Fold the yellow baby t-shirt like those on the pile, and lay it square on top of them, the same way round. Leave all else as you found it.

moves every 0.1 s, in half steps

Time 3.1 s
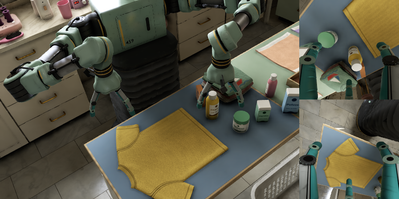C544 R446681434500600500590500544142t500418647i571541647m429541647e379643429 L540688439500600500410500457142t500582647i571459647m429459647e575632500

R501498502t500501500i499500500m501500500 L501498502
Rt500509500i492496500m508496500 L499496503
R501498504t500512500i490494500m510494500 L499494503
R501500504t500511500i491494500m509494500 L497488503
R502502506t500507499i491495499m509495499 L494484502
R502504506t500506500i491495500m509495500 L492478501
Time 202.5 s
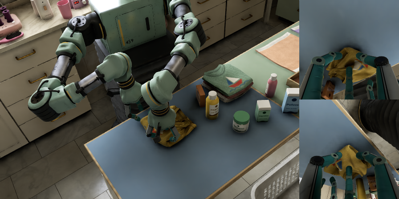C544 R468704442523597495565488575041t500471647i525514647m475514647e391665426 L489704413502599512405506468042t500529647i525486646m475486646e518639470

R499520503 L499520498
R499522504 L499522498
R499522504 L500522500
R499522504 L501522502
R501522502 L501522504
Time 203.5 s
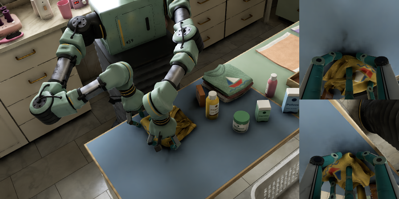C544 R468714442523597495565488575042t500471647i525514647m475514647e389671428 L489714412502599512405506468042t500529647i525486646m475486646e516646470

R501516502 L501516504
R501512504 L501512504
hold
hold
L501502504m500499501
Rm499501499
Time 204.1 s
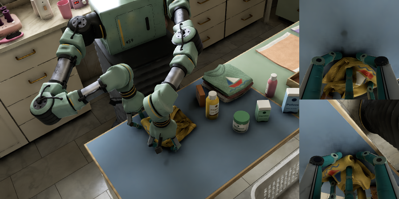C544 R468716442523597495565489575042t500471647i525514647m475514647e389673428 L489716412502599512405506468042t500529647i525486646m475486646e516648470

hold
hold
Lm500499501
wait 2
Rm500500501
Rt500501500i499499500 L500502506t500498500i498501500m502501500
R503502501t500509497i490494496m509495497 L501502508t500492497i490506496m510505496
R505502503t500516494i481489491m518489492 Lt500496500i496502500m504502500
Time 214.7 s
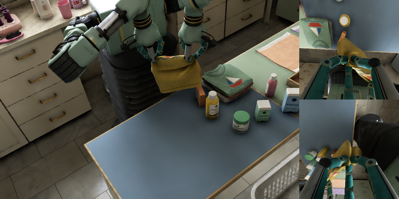C544 R485657464511599509485493599006t500488646i507505644m489506645e423625427 L518657461493599509463506407006t500513645i509497643m492493643e570612505

R527498516498470501500 L528498552500470500500
R531500517498470501500 L528498552500470500500t500484491i482508489m517512488
R531500517498470501500 L530500553500470500500
R534500520498470501500 L532500552501472502500
R536500520500472500500 L532500552503472501500
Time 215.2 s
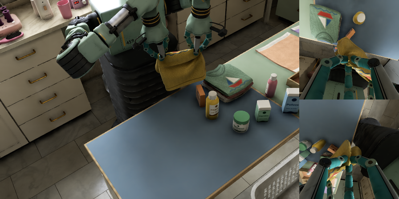C544 R491657467508599510465494593006t500488646i507505644m489506645e430623429 L524657471491599507483505402006t500513645i509497643m492493644e579614514

R539500521500472500500 L532500552502472499500
R539500521500474500500t500507497 L532502552502472499500
R539500521498474501500 L532500551500474500500
R539502523497476499500i494495496 L534500550500476500500
R540502525499478498500m509496496 L534502550500478500500
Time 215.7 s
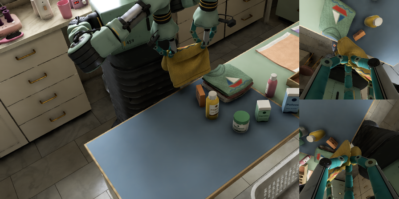C544 R499658471506599511448494585006t500488646i507505644m489506645e439621432 L531658481489599506502506400006t500513645i509497643m492493644e586617525

R542502526499480498500 L534502550500478500500
R542502526500480500500 L533502548502480499500
R543502528500480500500 L533502548502480499500
R543504528500482500500 L535504547501482497500
R544506530499482498500 L535506549499482498500
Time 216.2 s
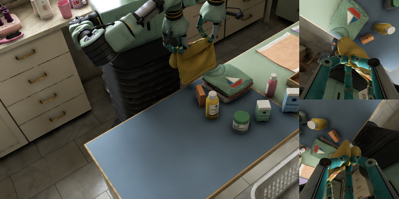C544 R508659477504599511437494577006t500488646i506505644m489505645e448620436 L538659491488599505516507402006t500513645i509497643m492493644e592620536

R546508529499482498500 L537508547499484498500i482508488
R546510531499484498500e553510525 L537510547500484500500
R544512532500486500500 L536510545500486500500
R544512530500486500500 L536510545500486500500
R541510528500488500500 L535510541500488500500
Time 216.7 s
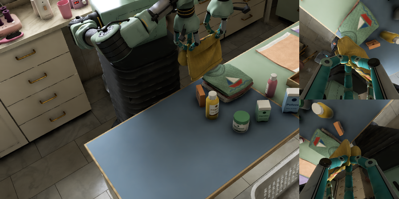C544 R518661482503599512428494570006t500488646i506505644m489505645e458621441 L546661500488599503527506404006t500513645i509497643m493493644e596624549

R539510527499488498500 L532510540502488499500
R536508526499490498500 L531510536502490499500
R534508525499492498500 L527508531502492499500
R528508520500494500500 L523506526500494500500
R523506518500496500500 L518506523
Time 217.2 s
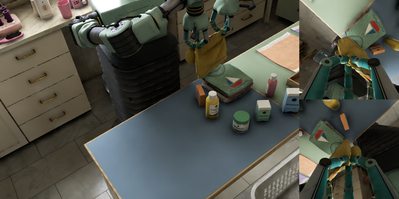C544 R526664487502599512424494565006t500488646i506505644m489505645e466622446 L553664507488599503533506406006t500513645i510497643m493493644e598628559

R515504514 L515504518499496498500
R512502511 L509502514
R504500507499498498500
hold
hold
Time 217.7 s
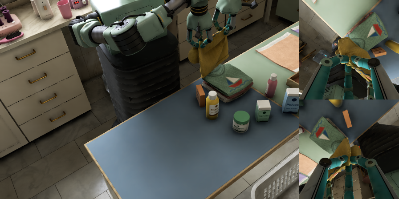C544 R529665489502599512423494563006t500488646i506505644m489505645e468622448 L556665509488599502535506406006t500513645i510497643m493493644e598630563

L498498501
hold
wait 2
L496496501
R494498500 L494496500
L493496498
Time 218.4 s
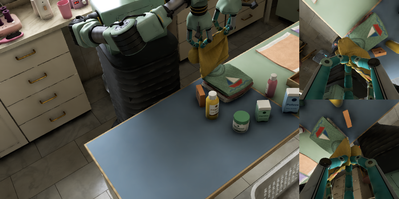C544 R529665489503599512423495563006t500488646i506505644m489505645e468622448 L556665509488599502535506406006t500513645i510497643m493493644e598630563

hold
hold
R496496501
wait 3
R497498503 L497500503
R496498506 L497502503
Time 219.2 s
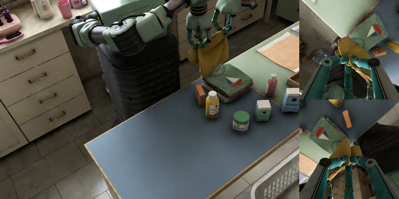C544 R528664489503599512423495563006t500488646i506505644m489505645e468622448 L555665509488599502535506406006t500513645i510497643m493493644e598629562

R497498509 L497506505
R496498512501500502500 L496508508
R496498514501502502500 L497512509
R496498514 L497516509
R498500513 L499520509
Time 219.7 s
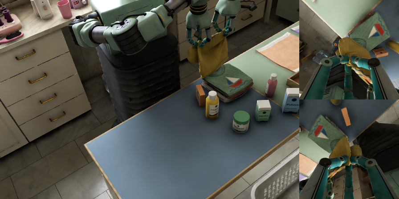C544 R528665492502599512423494564006t500488646i506505644m489505645e469622448 L555668510488599502535506406006t500513645i510497643m493493644e599631564

R497500511500502500500 L500522506
R500504506 L499524504
R501506502500504500500 L501524502
R504514494 L501526497
R506522487 L504526492
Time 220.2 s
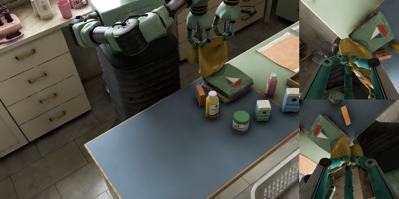C544 R529666492502599512424494565006t500488646i506505644m489505645e470623449 L556673511488599502535506406006t500513645i510497643m493493644e599634565

R509528482500504500500 L504526488
R509532478 L506524487
R511530477500504500500 L508522485
R511526477 L509520484
R513520477499504498500 L509518482
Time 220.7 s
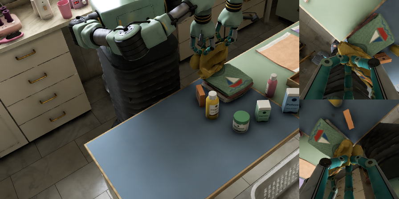C544 R532673488502599512426493567006t500488646i506505644m489505645e470627448 L558678508488599502535506406006t500513645i510497643m493493644e600636565

R513518477 L511516482
R513516475500504500500 L510512480
R515514474 L512512479
R516512473500504500500 L513510477
R516512473 L515512476498502501500
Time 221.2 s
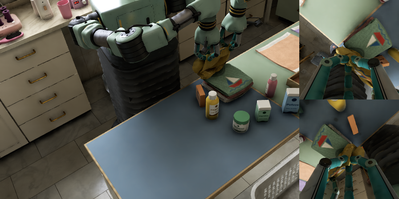C544 R535676482502599512428493569006t500488646i506505644m489505645e470629447 L561681503488599502535506406006t500513645i510497643m493493644e600637562

R516512472 L515510474
R516512472500502500500 L515510474
R516512472500504500500 L515510474
R516512472 L515510474
R516512472499504498500 L515510474
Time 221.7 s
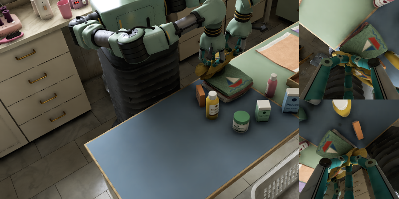C544 R539679476502599512429493570006t500488646i506505644m489506645e471630448 L565684498488599502534506406006t500513645i510497643m493493644e600638560

R516512473 L515510474
R516514473498504501500 L515510476
R516516473 L513512477
R515516474500504500500 L514512478
R515516476 L512514479
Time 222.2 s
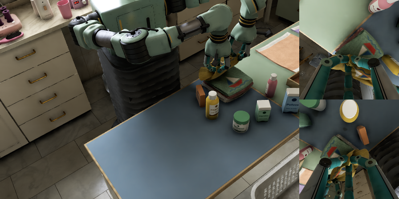C544 R543683471502599512431493572006t500488646i506505644m489506645e473632449 L568687493488599502534506406006t500513645i510497643m493493644e600639557

R513518477499504498500 L512514479
R513520477 L512516479
R513520477498504501500 L513516481
R514522478 L513516481
R514522478500504500500 L513518481
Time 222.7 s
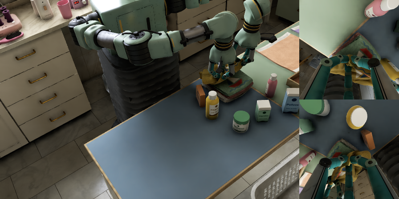C544 R547687466502599512432493573006t500488646i506505644m489506645e475634450 L571691488488599502534506406006t500513645i510497643m493493644e600640554

R512524479 L513518481
R512522479500504500500 L511518482
R512524479 L509518482
R511524482500504500500 L509518482500502500500
R509526482 L509518484
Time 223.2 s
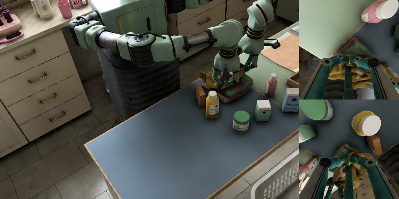C544 R550693462502599512434492575006t500488646i506505644m489506645e478638452 L574695484488599502533506406006t500513645i510497643m493493644e600642551

R508524485 L508518487
R508524485499502498500 L506516487
R506522487500504500500 L507516489
R504522488 L505516490
R503520491 L504514492
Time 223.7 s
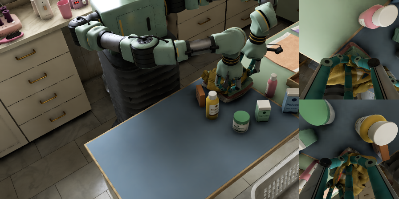C544 R552698459502599512436492576006t500488646i507505644m489506645e479641453 L576699482488599502533506406006t500513645i510497643m493493644e600643549

R502520493498502501500 L504512492
R500518494 L502510493
R501516496 L503510495
R501512496499502498500t500508496 L501508496
Rt500510495i491494495m511494494
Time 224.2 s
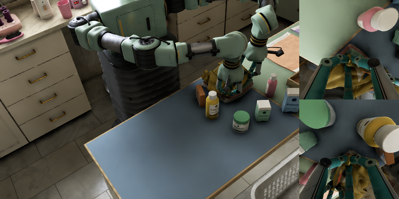C544 R553701458502599512436493577006t500488646i507505644m489506645e481643454 L576701481487599502533506406006t500513645i510497643m493492643e600644548

Rt500512494i489493493m514493492 L499506498
R497506499t500513493i487491491m516491491
Rt500515492i485490489m518490489
Rt500517490i483489487m520489487
Ri482489486m521488486
Rt500517490
hold
R497502499 L500502500
R496498501 L499498503
R496492501 L499494503
R495486504 L497488505
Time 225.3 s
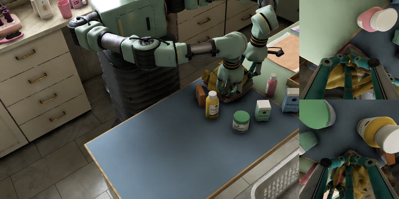C544 R553701457503599512436493577004t500489646i506505644m490506644e480643454 L576701481487599502533506406006t500513645i510497643m493493643e600644548

R493478504 L496480506
R490470508500498500500e500490500 L492472509
R489462510t500515492i485490490m518490489e498484501 L489466510
R486456515t500509495i492494495m511494494e500484500 L487462513
R485452518t500507497i494495497m508496496e496478499 L486458515
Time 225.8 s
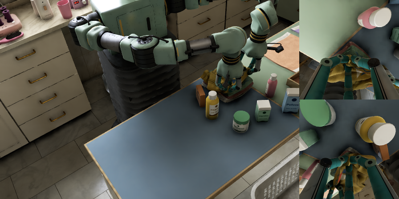C544 R552696459503599512436493576005t500489646i506505644m489506645e479641453 L576696482488599502533506406006t500513645i510497643m493493643e600642549

R482450521500498500500 L485456520
R479450524 L482454523
R476448529500498500500t500508496i493495496m509495496 L479454526
R475446534500498500500 L478452528
R472446537500498500500m510495495 L477452531
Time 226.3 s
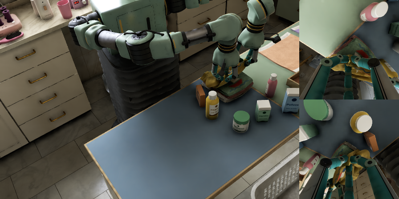C544 R548686463502599512435493576005t500488646i507505645m489506645e477635451 L572688486488599502533506406006t500513645i510497643m493493643e600639552

R472444537 L475450532
R470442535500498500500 L475450532
R468440536500496500500 L474446530
R465438535 L472444528
R463438535 L469442527
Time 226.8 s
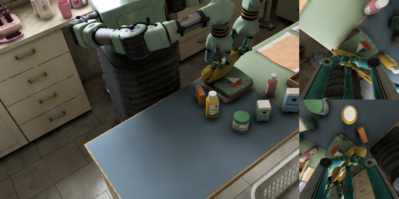C544 R543675470503599511433493574005t500488646i507505645m489506645e473627450 L568678492488599502533506406006t500513645i510497643m493493643e599635555

R463438534500498500500 L468442525
R462440532 L468444523
R460446526500498500500 L468448519e493470498
R458452520 L465456514
R456460513502496499500 L460462507
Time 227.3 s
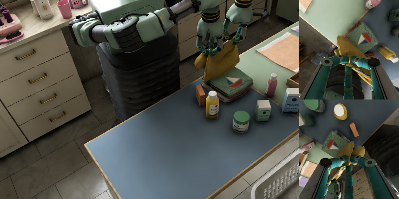C544 R536664476503599511433494574005t500488646i506505645m489506645e468620449 L562667496488599502533506406006t500513645i510497643m493493643e598629555

R450464502 L453468499
R442468496 L444470491
R433472489500498500500 L435472484
R427476484 L430476479
R424480481500496500500 L425480479
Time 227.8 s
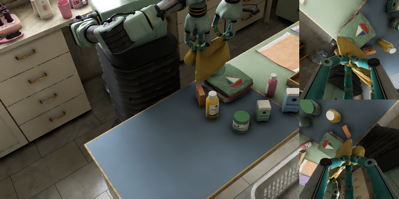C544 R525658475503599511431494572005t500488646i506505645m489506645e459617444 L552662494488599502533506406006t500513645i510497643m493493643e596625548

R424484481e444502464 L425486479
R427488482e444506466 L427490478
R429494482501498502500 L431494477
R430498481 L431498477
R430500479500496500500 L433500476
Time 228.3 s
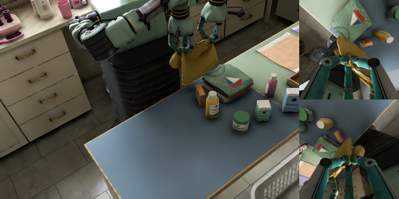C544 R511656471503599512430493571005t500488646i506505645m489506645e448617437 L538660489488599502533506406006t500513645i510497643m493493643e592622535

R432500479 L431502477
R431500477 L431504477
R431502477500498500500 L431504477
R431502477 L433504476
R431502477501498502500 L433506476
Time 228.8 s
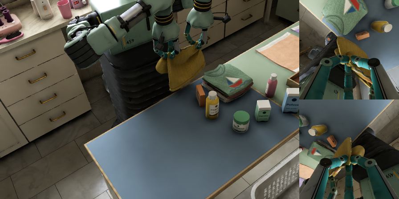C544 R497657466503599512429494570005t500488646i506505645m489506645e435618431 L524661484488599502533506406006t500513645i510497643m493493643e587621522

R432502479501496502500 L433506476
R430504479 L433508476
R432504480 L434508478
R432506480500498500500 L434510480
R433508482 L434510480
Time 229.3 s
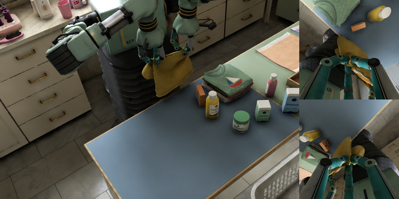C544 R484658461502599512428493569005t500488646i506505645m489506645e421620428 L511663479488599502533506406006t500513645i510497643m493493643e579621509

R431512483500496500500e433522489 L432514480
R431516483 L432516480
R434518484 L432520480
R434522484500498500500 L435524482
R437524487 L438526485
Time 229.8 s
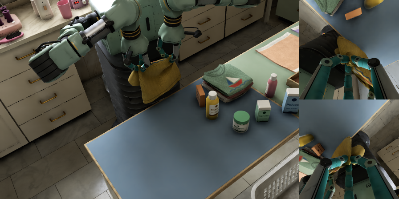C544 R471661457502599512426493567005t500488646i506505645m489506645e407624426 L498667475488599502533506406006t500513645i510497643m493493643e569623498

R439526489 L441528486500502500500
R444526491500498500500 L445528487
R451528491 L449528487
R455526492500496500500 L456528489
R462528494 L462528494
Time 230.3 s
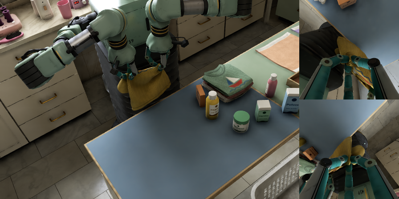C544 R459667454502599512425494566005t500488646i506505645m489505645e395629427 L487673471488599503532506406006t500513645i510497643m493493643e560626489

R467526496 L469528496
R474526498 L473528496
R478524499 L478528497
R483522499498498501500 L482526497
R485518501 L487520500
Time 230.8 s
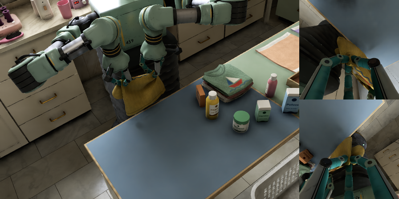C544 R454673453502599512425494566005t500488646i506505645m489505645e388633427 L481679470488599503532506406006t500513645i510497643m493493643e556630485

R490514501 L492514501
R495508504 L494510502
R497504503
hold
hold
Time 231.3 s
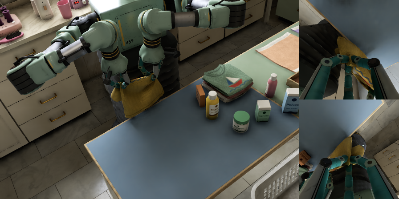C544 R452675453502599512424494565005t500488646i506505645m489505645e386634428 L480682469488599502532506406006t500513645i510497643m493493643e555631484

hold
hold
hold
R503496503 L503498503
R506496504 L506498504
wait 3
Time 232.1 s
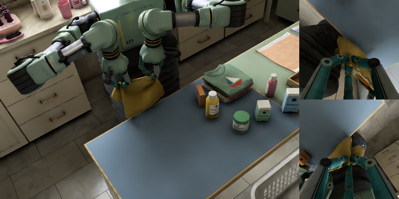C544 R453675453502599512424494565005t500488646i506505645m489505645e387634427 L481682470488599502532506405006t500513645i510497643m493493643e555632484

R501498504
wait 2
R503498501
R504500501 L504500499
R505504496 L505504496
R506510494 L508508491
R508514491 L509512489
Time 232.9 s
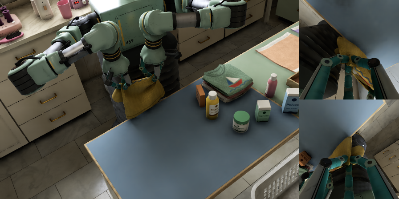C544 R453676452502599512424494565005t500488646i506505645m489505645e387635427 L481683469488599502532506405006t500513645i510497643m493493643e556632484

R509518489 L511514488
R510520486 L512518485
R514524485499500498500 L512520485
R515526482 L512522485
R515528482 L512522485
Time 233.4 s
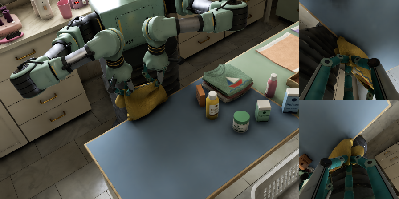C544 R456681449503599512424494565005t500488646i506505645m489505645e388638427 L484687465488599502532506406006t500513645i510497643m493493643e557634485

R516528480 L511522484
R518526477 L513522483
R520524477 L515520480
R519522475 L516518480
R520520472 L516516478
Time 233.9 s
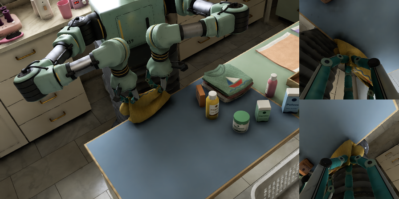C544 R459687444503599512424494565005t500488646i506505645m489505645e390641426 L486692461488599503532506405006t500513645i510497643m493493643e558637485

R520520472 L516516478
R521518470 L516516478
R522518472 L518516479
R522518472 L518516479
R522520472 L518514479
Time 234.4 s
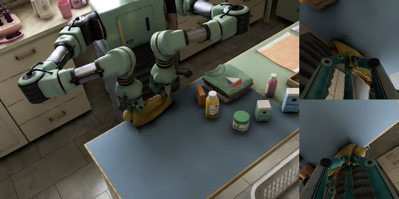C544 R463691437503599512424494565005t500488646i506505645m489505645e392643425 L490695456488599503532506406006t500513645i510497643m493493643e559639485

R521520470 L518514477
R520520472 L516516478
R519520475 L516518478
R519522475 L515520480
R519524475 L515520480
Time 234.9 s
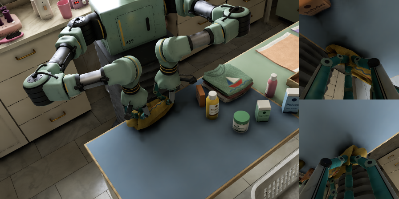C544 R467696431503599512424494565005t500488646i506505645m489505645e396645424 L493699451488599503532506405006t500513645i510497643m493493643e560641485

R519526475 L515520482
R517526475 L515522480
R518528477 L515522480
R518528477 L513524481
R516530478 L513524483
